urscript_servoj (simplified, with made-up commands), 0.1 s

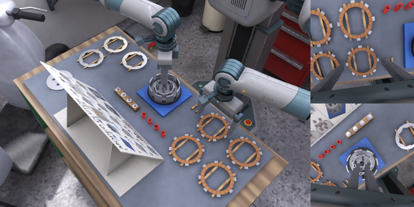R joints 84 14 -87 112 -95 93 -38, 488 26 109, 0 1 -100, -71 -71 0, 16. L joints 74 56 -85 130 78 -89 73, 458 262 50, 0 0 -100, 0 -100 0, 128. Torso joints 729. Camera 976 531 909, -39 -45 -81, -75 66 -1
right: servoj([1.4646, 0.2522, -1.5149, 1.9481, -1.6607, 1.6291, -0.6641])
right: rq_move(223)
left: servoj([1.2869, 0.9736, -1.4834, 2.2630, 1.3539, -1.5566, 1.2794])
left: rq_move(0)
set_torso([0.729])

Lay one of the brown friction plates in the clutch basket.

right: servoj([1.5060, 0.3610, -1.4834, 2.0499, -1.5987, 1.6500, -0.5085])
left: servoj([1.2548, 0.9696, -1.4992, 2.2511, 1.3118, -1.5344, 1.2749])
